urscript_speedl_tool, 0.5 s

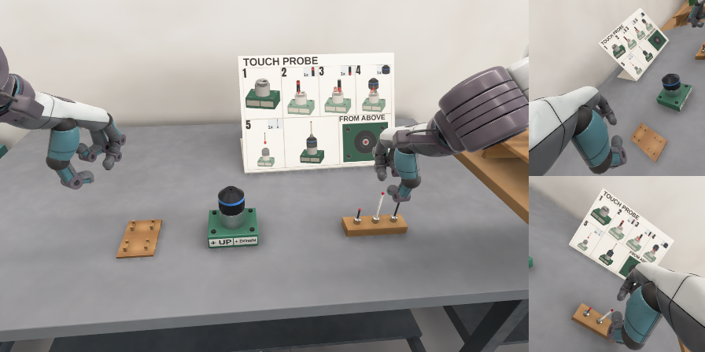R 247 380 501, 0 100 5, -9 -5 99, 13, tips 24 35 133, 26 82 135, 8 54 93. L -287 328 460, 0 100 0, -34 0 -94, 13, tips 24 -35 133, 26 -82 136, 9 -55 93. Camera 1343, 1 58 81, 100 -1 0

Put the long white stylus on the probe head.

speedl(in_tool([0.000, -0.002, 0.039, 0.00, 0.00, 0.00]), a=5) # right
rq_move(226) # right
set_thumb([0.000, 0.000, 0.000]) # right
set_index([0.000, 0.000, 0.000]) # right
set_middle([0.000, 0.000, 0.000]) # right
speedl(in_tool([0.000, 0.000, 0.000, 0.00, 0.00, 0.00]), a=5) # left
rq_move(227) # left
set_thumb([0.000, 0.000, 0.000]) # left
set_index([0.000, 0.000, 0.000]) # left
set_middle([0.000, 0.000, 0.000]) # left
